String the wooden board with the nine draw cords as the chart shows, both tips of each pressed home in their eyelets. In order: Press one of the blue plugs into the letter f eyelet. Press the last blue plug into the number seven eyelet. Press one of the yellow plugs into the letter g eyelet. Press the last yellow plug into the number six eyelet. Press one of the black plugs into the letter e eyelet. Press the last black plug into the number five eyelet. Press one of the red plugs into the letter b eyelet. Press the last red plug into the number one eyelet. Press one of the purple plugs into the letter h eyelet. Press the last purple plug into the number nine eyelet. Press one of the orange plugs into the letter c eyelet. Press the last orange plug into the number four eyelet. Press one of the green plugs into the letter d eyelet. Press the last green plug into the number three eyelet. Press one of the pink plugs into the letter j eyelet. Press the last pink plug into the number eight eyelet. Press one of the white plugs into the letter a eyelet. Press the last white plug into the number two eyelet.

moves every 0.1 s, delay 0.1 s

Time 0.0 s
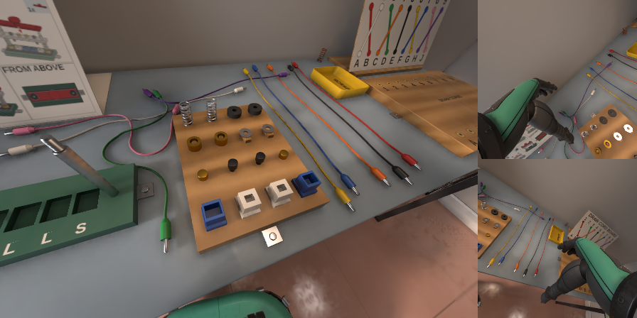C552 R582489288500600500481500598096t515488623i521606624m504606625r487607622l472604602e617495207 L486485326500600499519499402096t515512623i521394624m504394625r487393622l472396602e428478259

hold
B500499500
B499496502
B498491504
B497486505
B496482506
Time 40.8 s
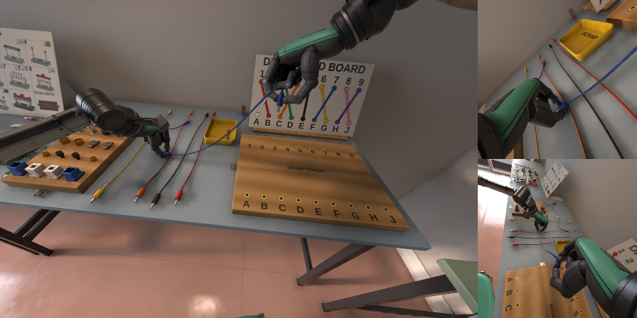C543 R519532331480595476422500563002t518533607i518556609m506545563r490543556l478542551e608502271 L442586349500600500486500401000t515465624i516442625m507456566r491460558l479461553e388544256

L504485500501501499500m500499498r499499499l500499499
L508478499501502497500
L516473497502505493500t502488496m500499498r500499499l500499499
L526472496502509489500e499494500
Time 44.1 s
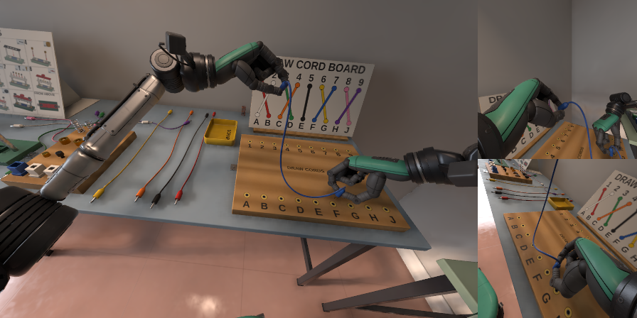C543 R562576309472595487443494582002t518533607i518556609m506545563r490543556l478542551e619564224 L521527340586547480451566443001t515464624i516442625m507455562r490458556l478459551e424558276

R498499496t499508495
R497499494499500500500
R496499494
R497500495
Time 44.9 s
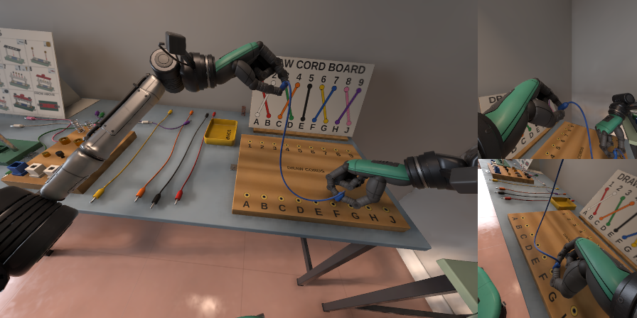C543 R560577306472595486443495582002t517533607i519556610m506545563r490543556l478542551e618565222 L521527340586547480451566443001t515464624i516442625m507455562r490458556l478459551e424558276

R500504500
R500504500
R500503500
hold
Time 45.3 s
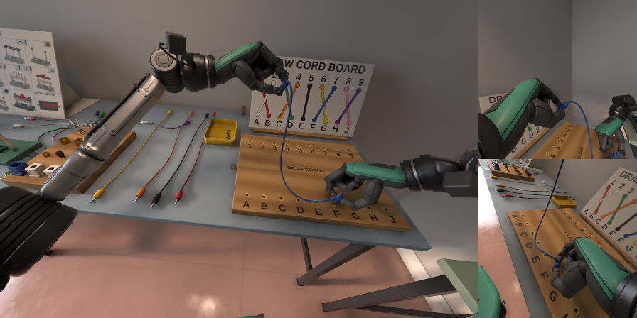C543 R560579306472595486443496582002t517533607i519556610m506545563r490543556l478542551e618565221 L521527340586547480451566443001t516465624i516442625m507455562r490458556l478459551e424558276

hold
R500502500t500510494i503483487
R500504499t502516490i505478482
R500506499t502517490
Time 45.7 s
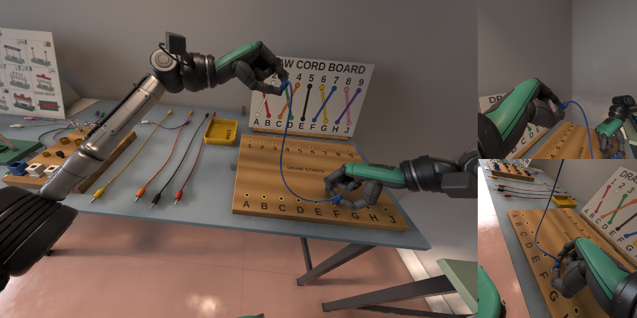C543 R560579306472595486443495582002t517533607i519556610m506545563r490543556l478542551e618566221 L521527340586547480451566443001t516465624i516442625m507455562r490458556l478459551e424558276

R500509500i505477481
R500509500t501517489i505478482
R500510499
R500510499
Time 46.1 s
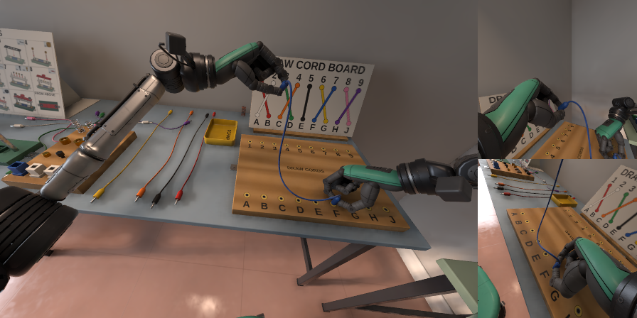C543 R560581306472595487443495582002t518533607i519555609m506545563r490543556l478542551e617566221 L521527340586547480451566443001t516465624i516442625m507455562r490458556l478459551e424558276

Re501498498
Rt502519488i504479485
Lt501488497
R500506499
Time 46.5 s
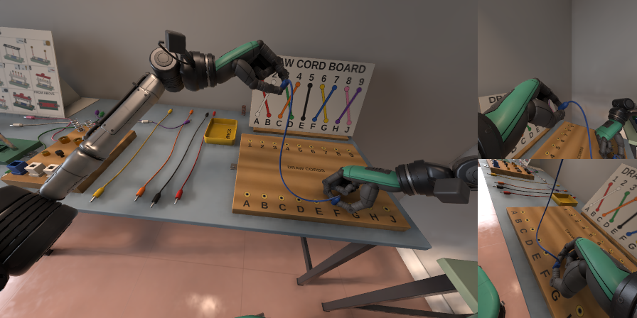C544 R560581306472595487443495582002t518533607i519556609m506545563r490543556l478542551e618565220 L521527339586547480451566443001t516465624i516442625m507455562r490458556l478459551e424558276

hold
hold
hold
hold
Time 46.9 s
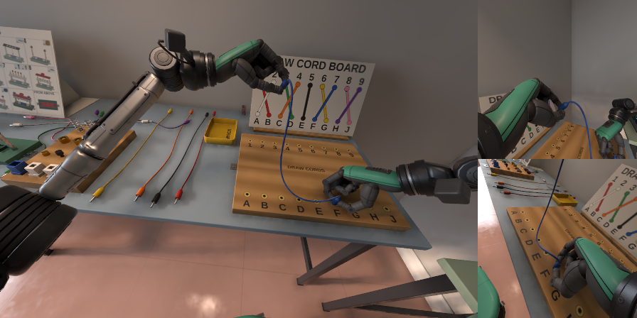C544 R560582306472595487443495582002t518533607i519556609m506545563r490543556l478542551e618565220 L521526339586547480451566443001t516465624i516442625m507455562r490458556l478459551e424558276

hold
R500505499t501514491i503483489
R500504499t501505498i501493497
R500502500t500499500i500500501
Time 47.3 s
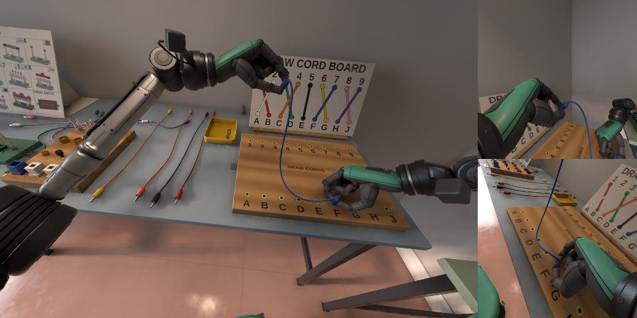C544 R560581306472595487443495582002t518533607i519556609m506545563r490543556l478542551e618565220 L521526339586547480451566443001t516465625i516442625m507455562r490458556l478459551e424558276

R500501500t500498500i500501500
Rt500497500i500502499
R500500500t500497500i500502499
R502496501t499494501i499507500m500500502r500499501l500499501
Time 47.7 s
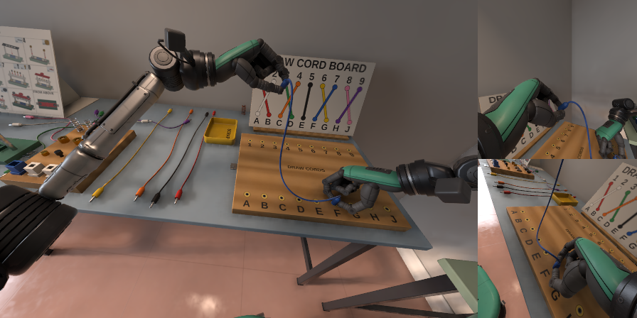C544 R560582306472595486443496582005t518531607i519557609m506545563r490543556l478542551e618565220 L521526339586547480451566443001t516465625i516442625m507455562r490458556l478459551e424558276

R505492503t499494500i499510500m500499506r500497503
R509486506t499497499m500500506r500498506l501498505
R511480508500499500500t500501499i499503499m500500506l501499503
R508473509502498500500m500500505r500500503l501498504
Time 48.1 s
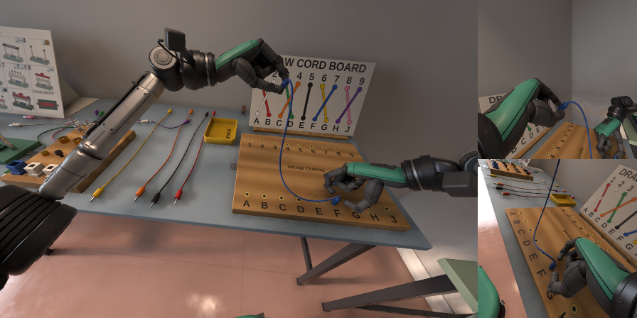C544 R563578307472595486443495582015t517525607i518567609m506544568r490540559l478540553e618564222 L521526339586547480451566443001t516465625i516442625m507455562r490458556l478459551e424558276

R501467510505496499500m500499504r500500502l501499503
R491462509510493497500m500500503r500500502
R481459508515490496500r500500502l500500502
R474457507518488496500r500500502e507482521
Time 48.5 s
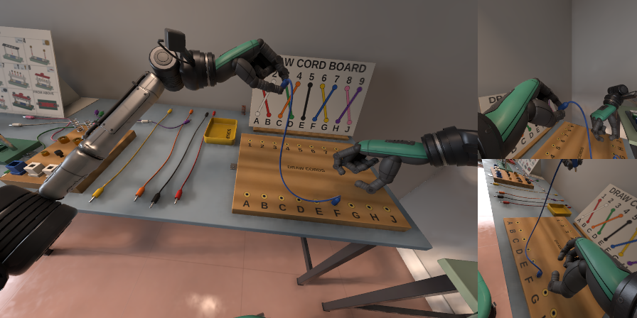C544 R563565311475597492438490578014t517527606i517567608m506543573r490540563l479539558e621560230 L521526339586547480451566443001t516465625i516442625m507455562r490458556l478459551e424558276

R470457506519486496500r500500502l500500501e507477522
R469457506520486496500l500501501e506475523
R469457506521486496500e505473522
R469457506520486496500
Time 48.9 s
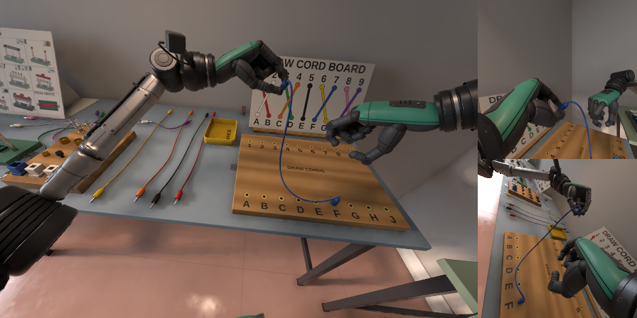C544 R551546315481597516423475559014t517527606i517567608m506544574r490540566l479539559e624551240 L521527339586547480451566443001t516465625i516442625m507455562r490458556l478459551e424558276

R469457506520486496500
R470458506520485496500
R471459506520486496500
R474465508518488497500
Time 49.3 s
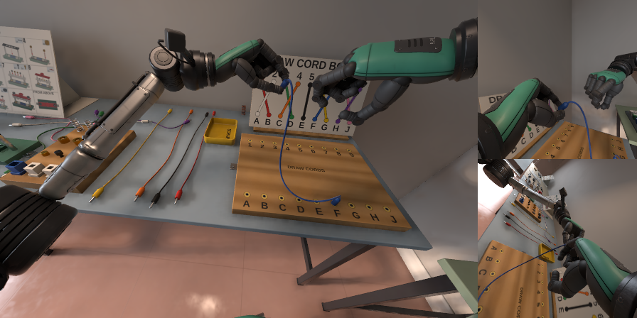C544 R538527318482590540411468532014t517527606i517567608m506544574r490540566l478539559e625534249 L521526339586547480451566443001t516465625i516442625m507455562r490458556l478459551e424558276

R477474510515490498500
R484488513510493499500
R490500516506496500500
R494509520503498500500
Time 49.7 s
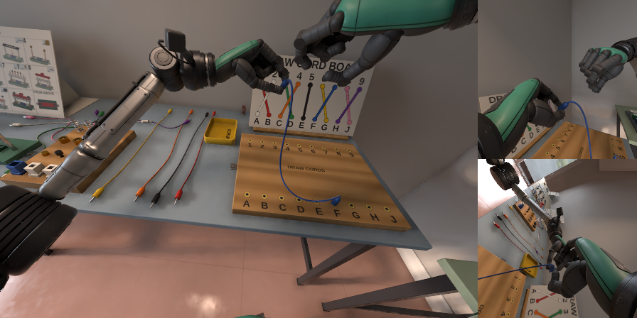C544 R528516323478580555406467511014t517527606i517567608m506544574r490540566l478539559e623521254 L521526339586547480451566443001t516465625i516442625m507455562r490458556l478459551e424558276

R497514521
R498513517
R498509511
R499504506
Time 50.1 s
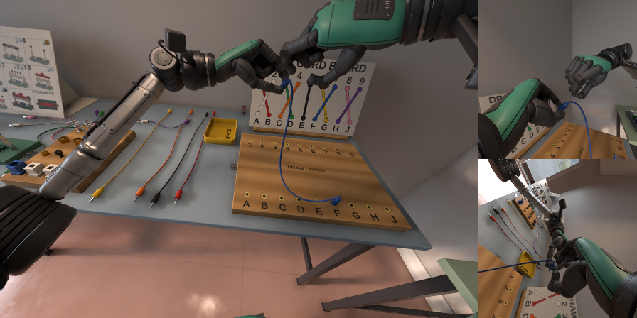C544 R526520332477579557406467508014t517527606i517567608m506544574r490540566l478539559e621518256 L521526339586547480451566443001t516465625i516442625m507455562r490458556l478459551e424558276

hold
R500500500
Lt500488496
hold
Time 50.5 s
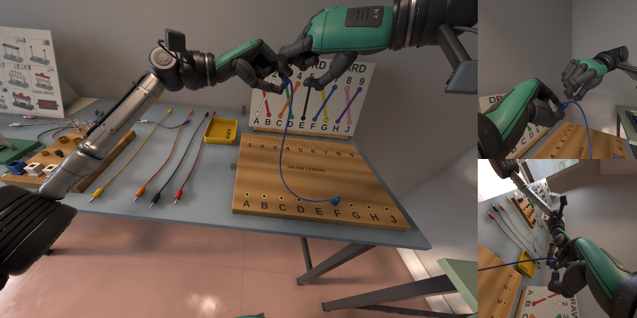C544 R525522333477579557406467508014t517527606i517567608m506544574r490540566l478539559e621518257 L521526339586547480451566443001t516465625i516442625m507455562r490458556l478459551e424558276

hold
hold
hold
R497501502499503499500
